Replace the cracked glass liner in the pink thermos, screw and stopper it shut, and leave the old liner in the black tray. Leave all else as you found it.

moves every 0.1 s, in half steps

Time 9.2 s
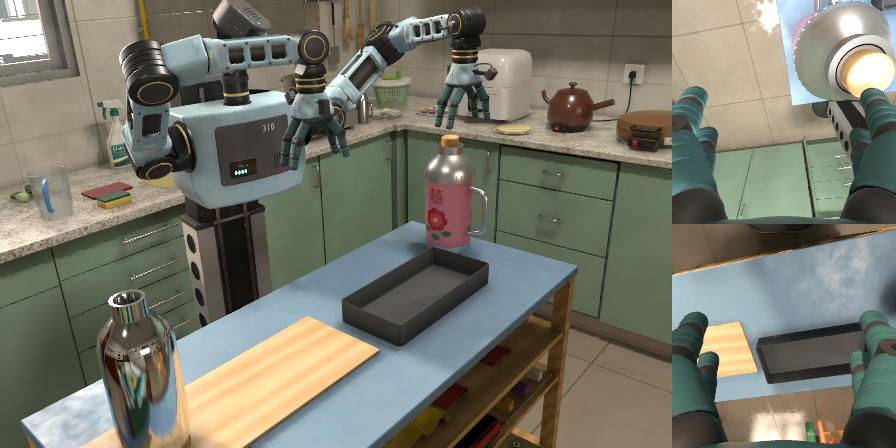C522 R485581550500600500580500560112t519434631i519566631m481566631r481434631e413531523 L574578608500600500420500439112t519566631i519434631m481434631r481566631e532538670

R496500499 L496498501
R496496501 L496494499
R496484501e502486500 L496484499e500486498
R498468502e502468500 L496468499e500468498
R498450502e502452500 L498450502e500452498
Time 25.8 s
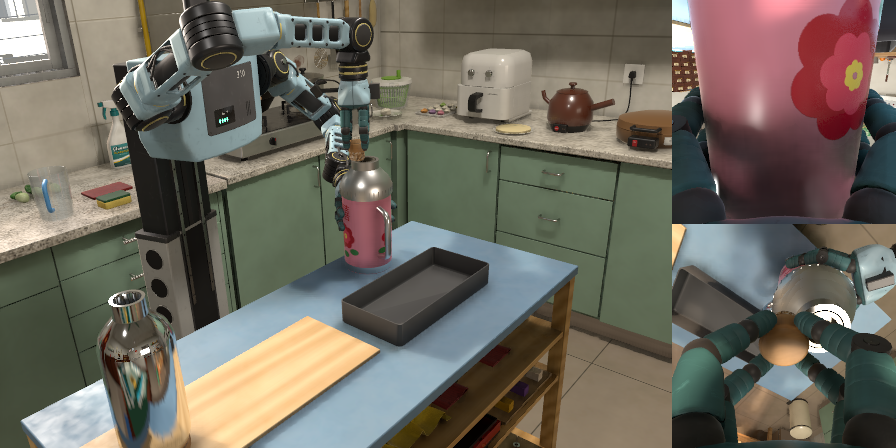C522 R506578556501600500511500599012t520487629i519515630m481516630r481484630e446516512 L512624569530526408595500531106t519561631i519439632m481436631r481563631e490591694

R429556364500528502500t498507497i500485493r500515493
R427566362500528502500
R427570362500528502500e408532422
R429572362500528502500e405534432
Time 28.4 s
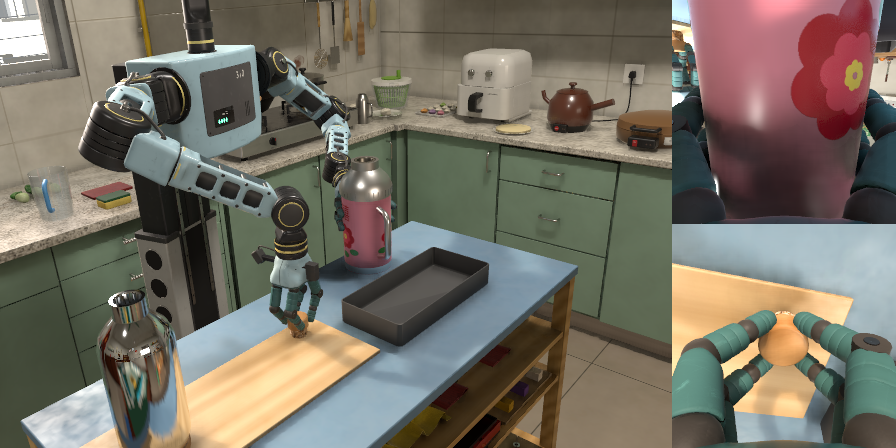C522 R475643492500600500553500585012t520487629i519515630m481516630r481484630e409550482 L512624569530526408595500531106t519561631i519439632m481436631r481563631e491590694

R500500502
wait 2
R498500502500502500500t499505498i500488495m500487495r500513495
Rt499485504i500510503m500509503r500492503
R498500502500504500500t499462504i500536503m500535503r500465503
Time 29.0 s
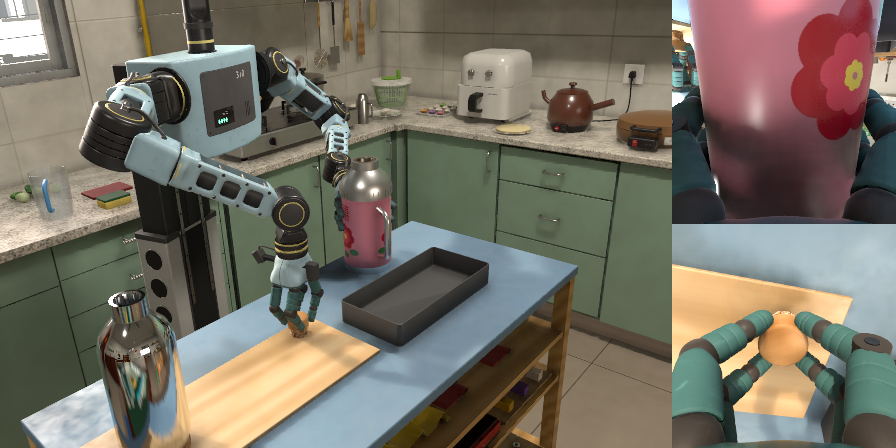C522 R475643492500600500553500585023t520480632i519519631m481519632r481481631e409550482 L512624569530526408595500531106t519561631i519439632m481436631r481563631e491590694

R498500500500504500500t499457502i500544501m500543501r500459501
R500496500500504500500t499467498i500537498m500536498r500463498
R500490500500504500500t499485497i500520497r500480497
R498468502i500508498
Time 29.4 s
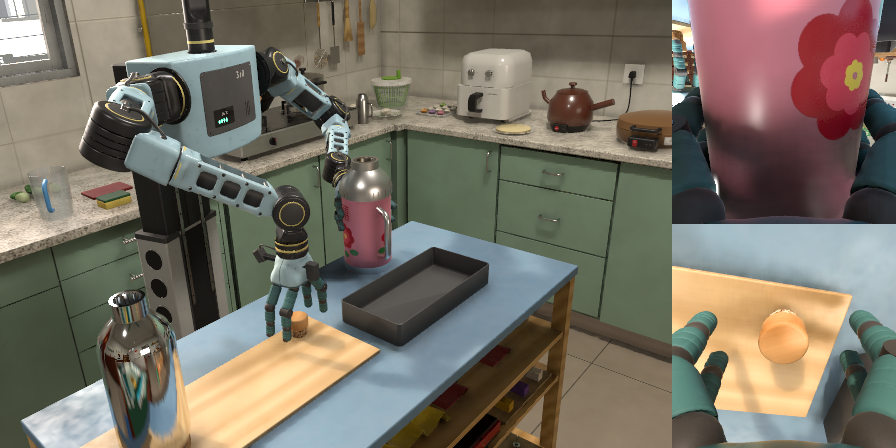C522 R475642492500600500555500583102t519441631i519559631m481558632r481441632e409550482 L512624569530526408595500531106t519561631i519439632m481436631r481563631e491590694

R498442502
R499408506r500499500
R503386508
R508372517500498500500e482460501
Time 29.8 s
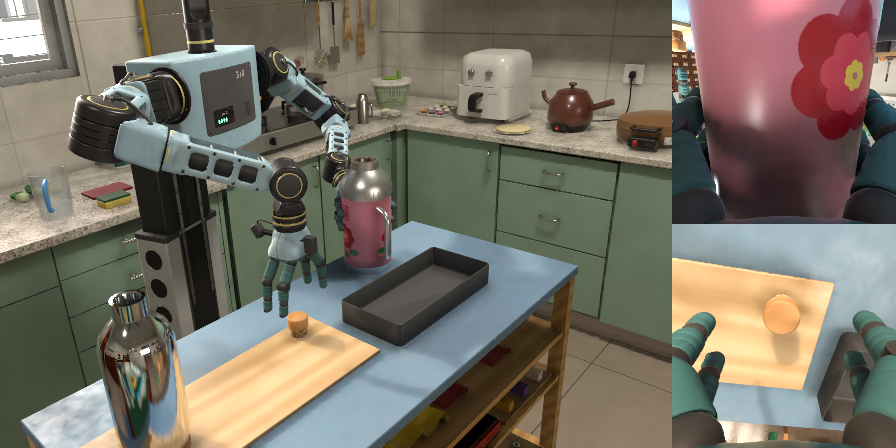C522 R475628492500600500556500583104t518440631i519560631m481560631r481440631e404547482 L512624569530526408595500531106t519561631i519439632m481436631r481563631e491590694

R512368528500496500500
R520368543500494502500
R526372558500492502500
R533382576500490502500
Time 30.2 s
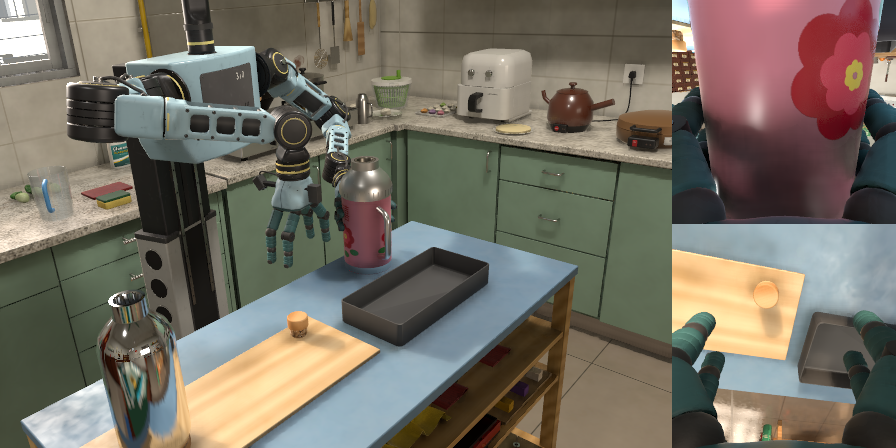C522 R479606499500600500553500585104t518440631i519560631m481560631r481440631e404540482 L512624569530526408595500531106t519561631i519439632m481436631r481563631e491590694

R541394591500488502500
R549408604502488502500 Lt500470503r500456502
R556420615502486500500
R559434624502484500500e595454538
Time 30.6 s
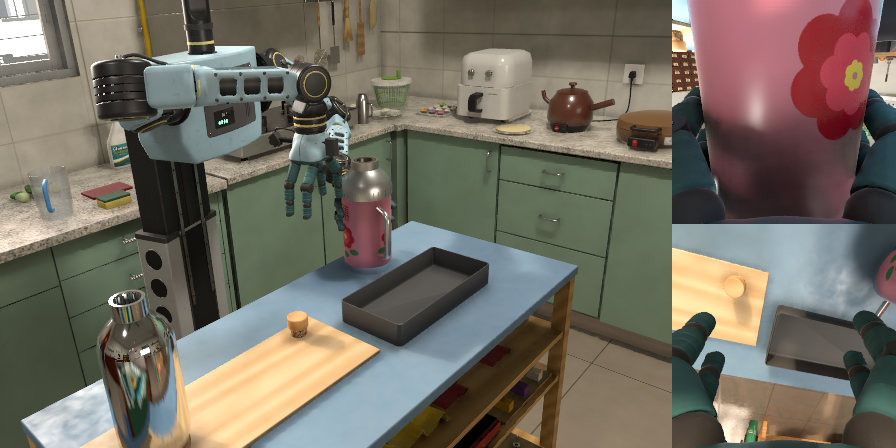C522 R487591516500600499547501588104t518440631i519560631m481560631r481440631e415533485 L512624569530526408595500531106t519561631i519439632m481436630r481563631e491590694

R561446632502482500500e602454549
R563456637502482500500
R564462641502482500500
R566464641502482498500
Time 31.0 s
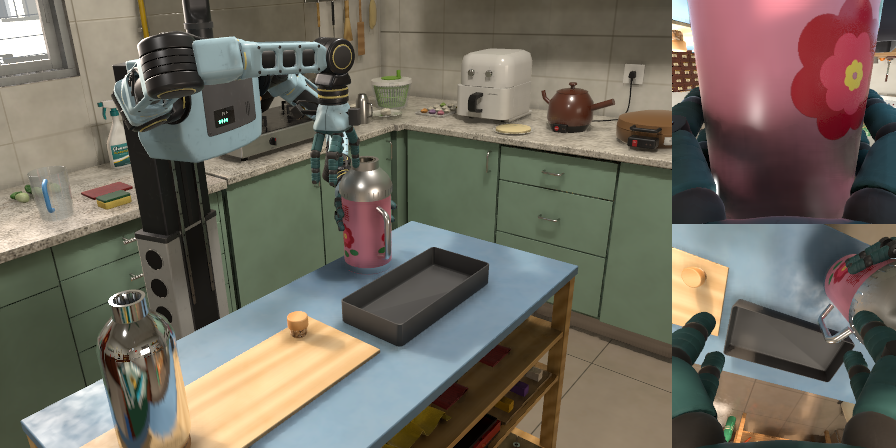C522 R498584538499600499538501593104t518440631i519560631m481560631r481440631e432526495 L512624569530526408595500531106t519561631i519439632m481436630r481563631e491590694

R566466641502482498500
R565468639500482498500
R560470632500484498500
R551474610500486498500
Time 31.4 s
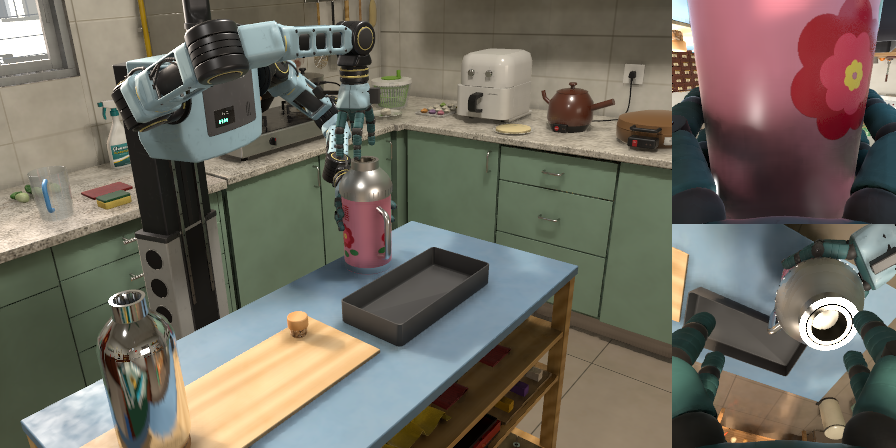C522 R508578560499600499529501596104t518440631i519560631m481560631r481440631e448523510 L512624569530526408595500531106t519561631i519438632m481435630r481563631e491590694

R536480584502490498500
R521488550
R509496524
hold
